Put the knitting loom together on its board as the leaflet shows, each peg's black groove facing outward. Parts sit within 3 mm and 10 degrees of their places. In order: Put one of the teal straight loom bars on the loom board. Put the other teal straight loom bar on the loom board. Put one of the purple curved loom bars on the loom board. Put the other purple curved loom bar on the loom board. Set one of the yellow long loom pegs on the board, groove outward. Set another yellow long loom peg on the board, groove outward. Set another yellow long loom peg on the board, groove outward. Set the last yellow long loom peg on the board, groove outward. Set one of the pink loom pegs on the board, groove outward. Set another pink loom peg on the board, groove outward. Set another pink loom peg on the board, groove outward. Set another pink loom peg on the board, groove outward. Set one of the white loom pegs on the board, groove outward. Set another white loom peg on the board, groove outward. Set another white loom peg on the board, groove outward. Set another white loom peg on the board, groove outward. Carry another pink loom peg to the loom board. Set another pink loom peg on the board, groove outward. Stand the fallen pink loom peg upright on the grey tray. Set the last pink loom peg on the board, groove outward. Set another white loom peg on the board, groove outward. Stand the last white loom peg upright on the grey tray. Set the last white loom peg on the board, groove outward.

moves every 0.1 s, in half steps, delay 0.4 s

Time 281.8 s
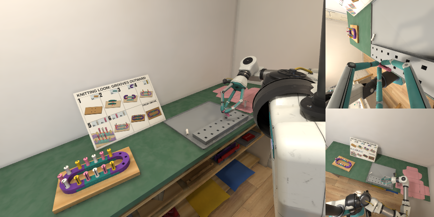C526 R569595417433555450563578501008t500492698i510505699m490505699e666565373

R514518488506520550500e523406478
R511528491504516539500e513432497
R506536495501512526500e503468510
R502528496500506513500e499490517
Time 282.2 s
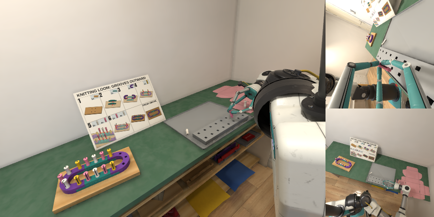C526 R574595416413528459529596506008t500492698i510505699m490505699e669567359

R500516497
hold
R499500498502500499500
hold
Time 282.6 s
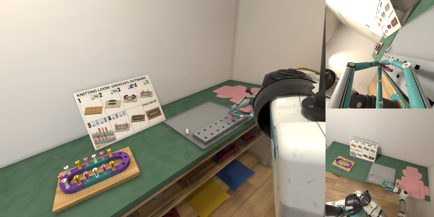C526 R575598415406510467508599506008t500492698i510505699m490505699e671558358

hold
R500502497i490497496
R500506497498500501500m511498496e497498518
R500510497e497494521
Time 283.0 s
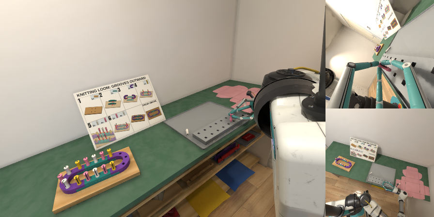C526 R575600415405507468506600506008t500492698i510505699m490505699e670558359

R499508498e496486527
R499504498501500502500e497488521
Rm510498497e497494515
R499498498500500500500e498506507
